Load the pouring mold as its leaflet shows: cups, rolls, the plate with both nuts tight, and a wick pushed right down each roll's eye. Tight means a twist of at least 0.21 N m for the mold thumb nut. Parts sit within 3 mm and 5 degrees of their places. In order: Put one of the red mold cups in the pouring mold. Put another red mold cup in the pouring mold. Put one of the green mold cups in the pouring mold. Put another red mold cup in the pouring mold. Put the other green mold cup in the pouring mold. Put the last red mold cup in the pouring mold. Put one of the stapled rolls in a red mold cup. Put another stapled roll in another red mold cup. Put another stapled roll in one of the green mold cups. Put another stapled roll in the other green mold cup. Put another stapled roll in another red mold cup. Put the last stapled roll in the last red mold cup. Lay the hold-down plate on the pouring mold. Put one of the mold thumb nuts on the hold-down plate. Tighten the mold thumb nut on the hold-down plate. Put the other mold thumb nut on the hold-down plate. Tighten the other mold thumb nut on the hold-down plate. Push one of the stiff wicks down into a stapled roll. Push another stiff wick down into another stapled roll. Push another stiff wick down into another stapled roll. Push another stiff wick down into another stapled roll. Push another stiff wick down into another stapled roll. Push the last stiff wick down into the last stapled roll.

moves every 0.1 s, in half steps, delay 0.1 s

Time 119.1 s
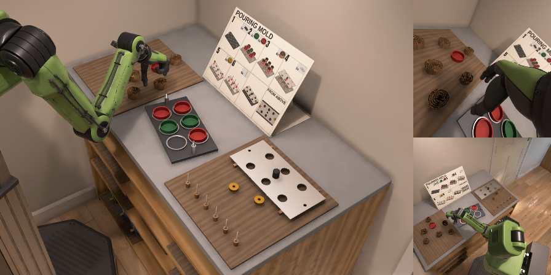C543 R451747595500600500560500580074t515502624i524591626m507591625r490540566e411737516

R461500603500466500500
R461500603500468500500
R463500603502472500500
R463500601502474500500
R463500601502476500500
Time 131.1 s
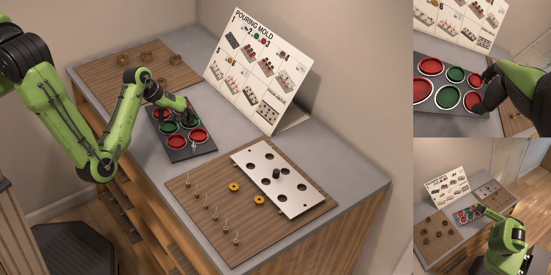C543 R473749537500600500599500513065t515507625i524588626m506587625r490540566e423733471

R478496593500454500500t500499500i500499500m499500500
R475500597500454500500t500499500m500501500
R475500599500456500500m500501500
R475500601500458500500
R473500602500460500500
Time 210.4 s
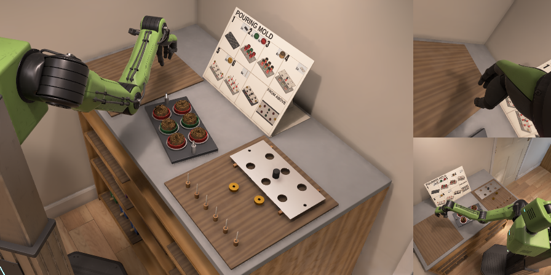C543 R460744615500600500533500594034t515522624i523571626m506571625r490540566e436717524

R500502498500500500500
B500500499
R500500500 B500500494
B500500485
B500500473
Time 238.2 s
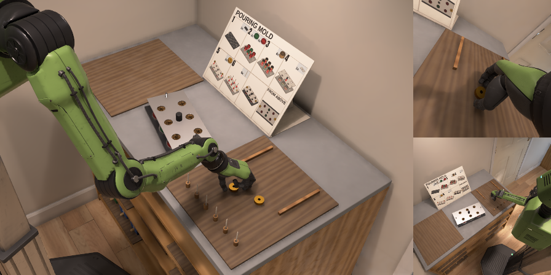C543 R521770484500600500598500521043t515518624i524576625m507577625r490540566e450696427

Ri500496500m500495500
Rt500504500i500496500m500495500
Rt500504500i500496500m500495500
Ri500496500m500495500
Rt500504500i500496500m500494500
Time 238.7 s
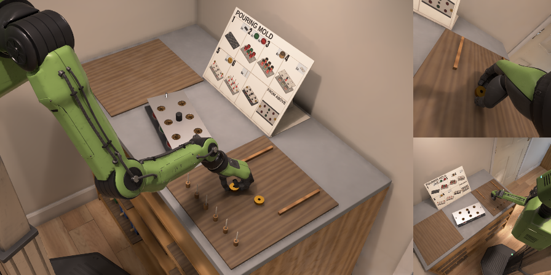C543 R520769484500600500598500521029t515525624i524569625m507568625r490540566e450696427

Rt500504500i500496500m500494500
Rt500499500i500496500m500500499
Ri500496500
Rt500504499i500499500m500496499
Rt501511498i499498499m500493499r500500498
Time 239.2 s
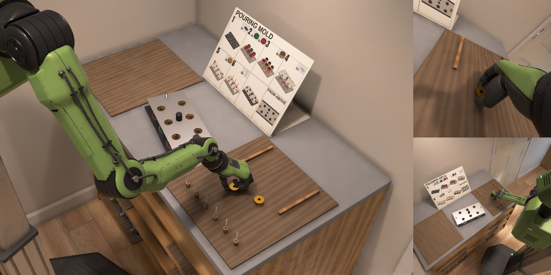C543 R521769484500600500598500521026t515524625i524565625m507566625r490540566e450695427

Rt501512498r500500497
R498496500t501513497i499497499m499494498
R500474500500506500500r500500497
R500446500500514500500t500511497i500496499m499493497r500500497
R500424500500522500500
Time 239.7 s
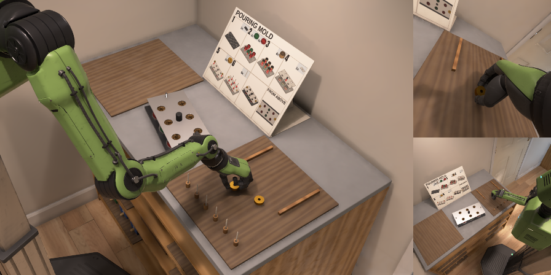C543 R521766484500600500598500518023t516527624i523566625m506565626r490540562e450695426

R493416495500526500500t500511497i499495499m500492497r500500497
R477426478500526500500t500513497i499495499
R459444460500524500500t500514496i499494498m500491496r500501497
R444470444
R437490437r500501498
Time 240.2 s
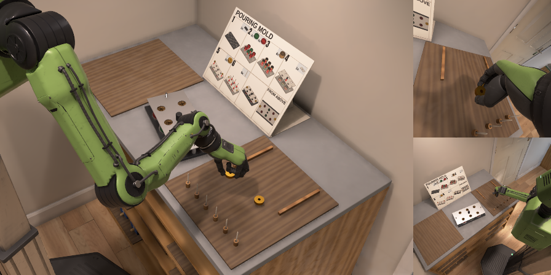C543 R515748478501600501600499497022t516527624i524565625m506564625r490541558e452690416

R444500444500494500500t500515496i499495499r500501498
R457502460500490500500
R476502481
R491502495
hold
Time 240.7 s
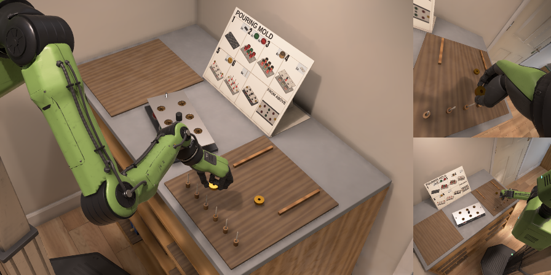C543 R504747467500600501600500501022t516527624i524565625m506564625r490542556e450681400

R498502500498500500500
hold
hold
Rt499515496r500501500
R500500502
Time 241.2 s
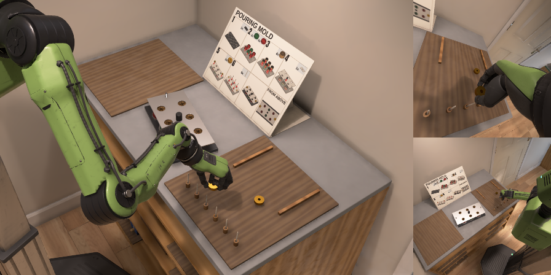C543 R504747467500600500600500501022t516527624i524565625m506564625r490542556e450681400

B500500503
B500500513
B500500527
B500500542
R498500504 B500500554
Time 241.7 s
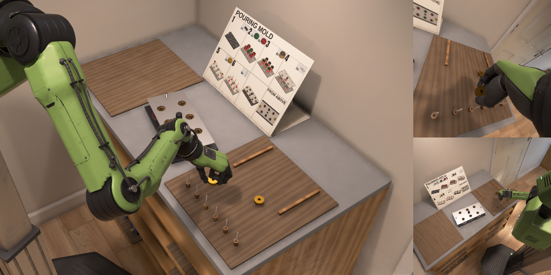C543 R503747474500600500600500506022t515527624i524565625m506564625r490543556e452681403

B500500564
B500500571
R498498502 B500500575
B500500575
B500500573
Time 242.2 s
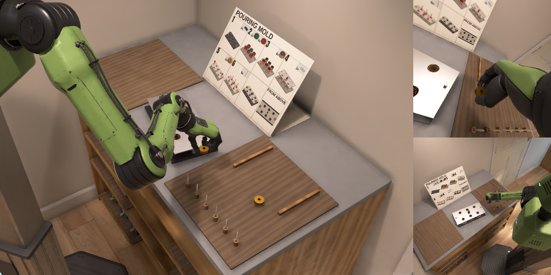C543 R495747507500600500595500531022t515527624i524565625m506564625r490543556e463682424

B500500568
R500500500 B500500560
B500500550
B500500537
R500500498 B500500523
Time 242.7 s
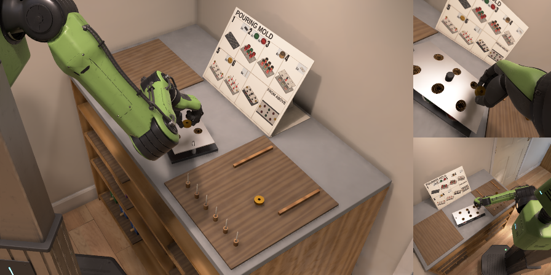C543 R482747534500600500586500551022t515527624i524565625m506564625r490543556e468682447

hold
R502500496
hold
hold
hold
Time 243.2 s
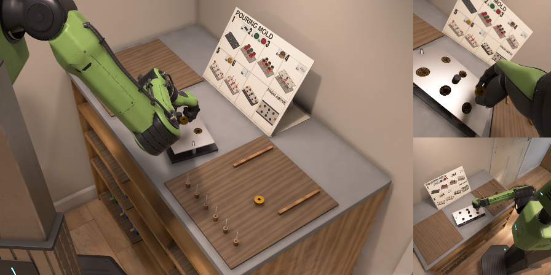C543 R480747536500600500584500554022t515527624i524565625m506564625r490543556e469681451

R500500500500498500500t499514496m500490496
R503500492502490498500
R508500483502480496500
R513502476502470496500
R517502472504462498500
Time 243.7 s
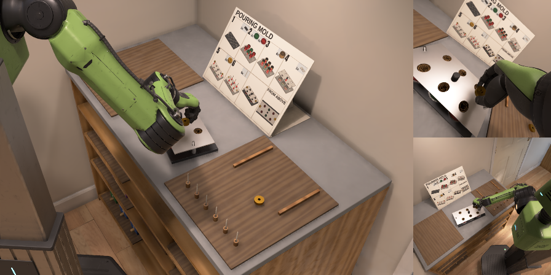C543 R481748534502600501579498562022t514527624i524564625m506564625r490543556e472678448

R517502468502456500500
R517502468500454502500
R517502470496456502500
R517502472494456503500
R513500476494462503500
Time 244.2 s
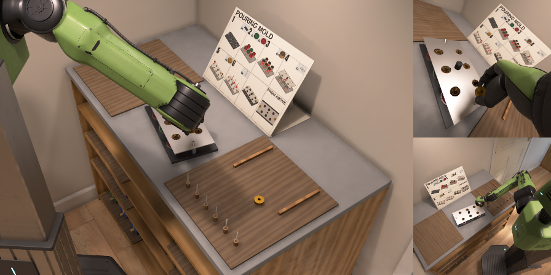C543 R486748526501600501548499588022t514527624i524564625m506564625r490543556e486657446

R510500481494470503500
R507500489496482502500
hold
hold
R498498500t501514497
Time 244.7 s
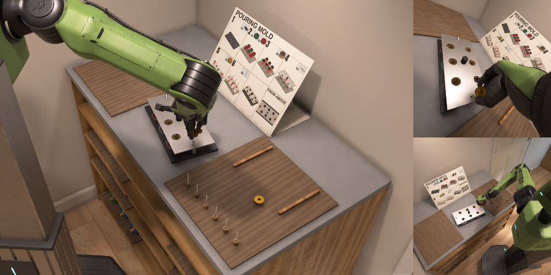C543 R488749522499600498531502595022t514527624i524564625m506564625r490543556e492647450

hold
hold
hold
R500514500504500498500
R500530500508500495500
R498530498508500495500
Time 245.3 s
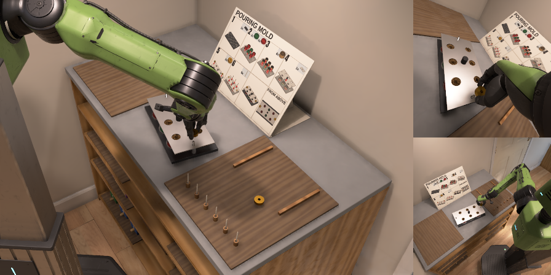C543 R488750523500600499531501595022t514527625i524564625m506564625r490543556e491648449

R496522498
R498514500504500498500
R498510502
R500510502
R500510500
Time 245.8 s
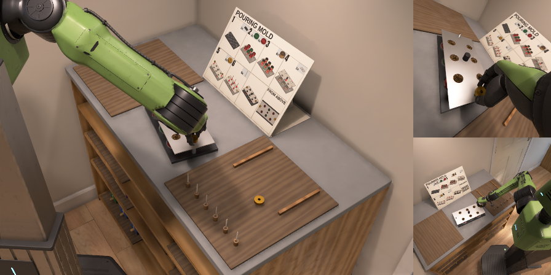C543 R488755522502600503531497595022t514527625i524564625m506564625r490543556e484658443

R500512500502500498500
R498512500
R498510500
R500506500
R500504500500500500500
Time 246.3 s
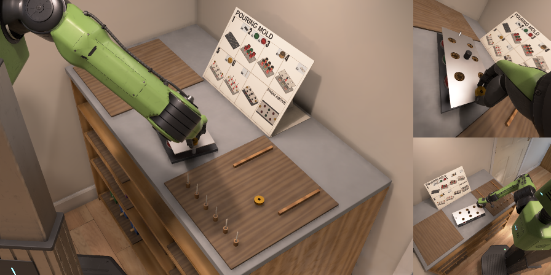C543 R488758522504600504531495595022t514527625i524564625m506564625r490543556e481663442

hold
hold
R500500504496538504500t502521494i499491498m500486494
R500500504493578509500t502525492i498489497m500484493
R500500504493596509500t502526491m499483492
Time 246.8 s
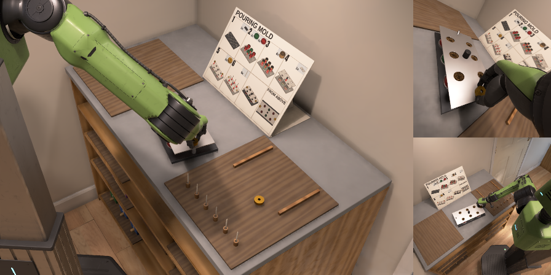C543 R488759523503600503540497591022t514527624i524564625m506564625r490543556e480664442

R500500502495598507500t503525492m499484493
R500500502496596504500t503524492
R500500500498596504500
R500498500498596502500t503523493i499491497m499485494
R500500498498598500500t502522493
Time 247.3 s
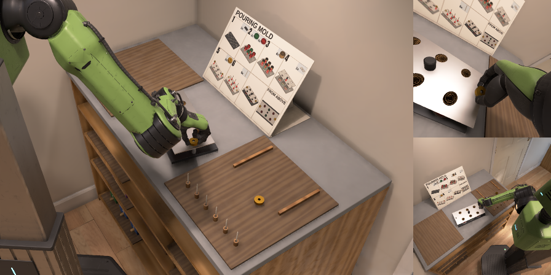C543 R488759523496600499596504528021t514527625i523564625m507564625r490543556e469680447

R498500498498598496500i499492497m499486494
R496500500497590494500t501516496i499494499m500490496
R496500500497556494500t500506499i499498500m500497499
Rt500499500i500501500m500501500
R500500500500504500500t500497500i500501500m500501500
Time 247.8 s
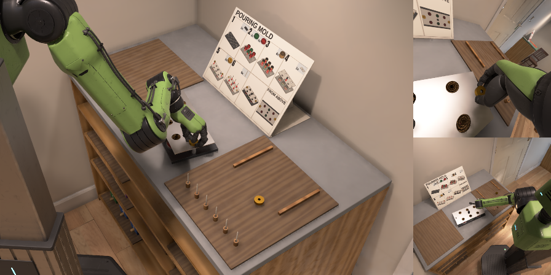C543 R488759523499600500588501453022t515527625i524565626m506565625r490543556e460692463

Rt500496500i500503500m500502500
R498500500t500496500i500504500m500503500
Rt500495500i499507500m500507500r500498504
Ri500505500r500497506
Rt500498500r500498508
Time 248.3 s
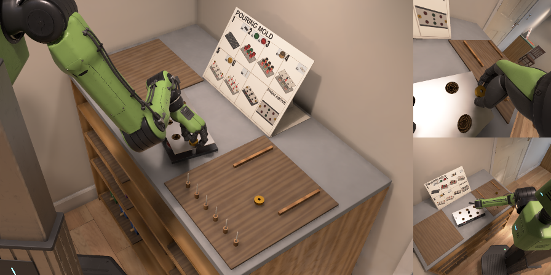C543 R488759523499600500587500451032t514522625i524570626m506569625r490542557e459692463

R502500500500494500500t501500500m500501500
R504500500500462504500r500500504
R504500500503426506500
R502498500503408506500
R498498500502404502500
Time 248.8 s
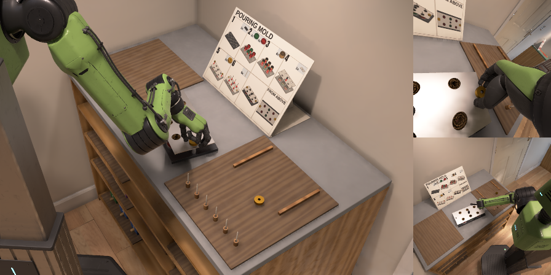C543 R489759523497600500597503477037t515520625i524573626m506573626r490540565e462689457

R498500502502402500500
R496500502502402498500
R496500502504404496500
R496500500506404495500t500505500i500495500m500495500
R498500498507404493500t500506500i500494500m500489500
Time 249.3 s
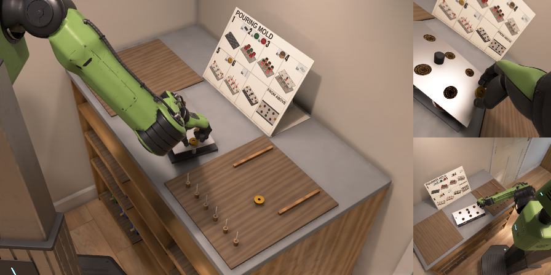C543 R489759523499600499580502561037t515520625i524573626m506573626r490540566e474673444

R498500496509410491500t500506500i500494500m500495500
R498500498507444493500t500501500i500494500m500494500
R500500500502486500500t500508498i499496499m500497498
R500500504496536504500t501521494i498491497m500490496r500500498
R502500504493574507500t502528490i498489496m500488494r500500497
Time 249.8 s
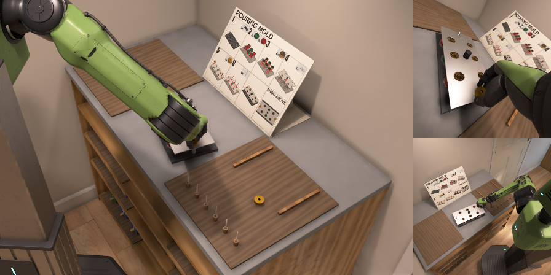C543 R488759523503600504533495594024t516525625i524564626m506565626r490540566e480664442

R502498504493592509500t503528490
R502498502495596507500t504531488i498488495m499487494r500500497
R502498502496598504500t504533487i498486495m499486494r500500497
R502498502498598504500
R502498500498598502500t503531488i498488496m500487495r500500497
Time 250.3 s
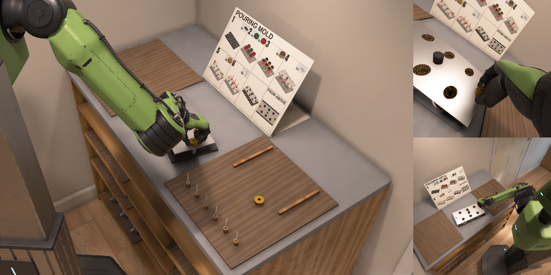C543 R489759523497600499590503544021t515527624i523563624m506563624r490540561e471677445

R500498500498598498500t503530488i498489496m500488495
R500498500498596496500t503528490i498490497m500489496r500501497
R498498500497590494500t502521493i499492498m500492497r500501499
R498498500497558494500t501507498i500497499m500497499r500500501
R500498500500516498500t500499500i500500499m500500499
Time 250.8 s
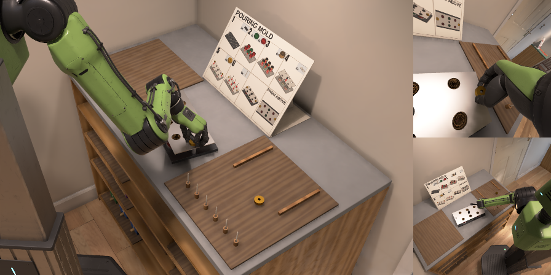C543 R489759523499600500592502460021t515527624i523564625m506564625r490541557e461691461

R502498500502466504500t500497500i500501499m500501499
R502498502501426506500t501497500i500503500m500502500
R500498502501408506500t500496500i500504501m500504500
R498500500500404502500t500495500i500506501m500506501r500500503
R498502500502404500500i500505501m500506501r500500505
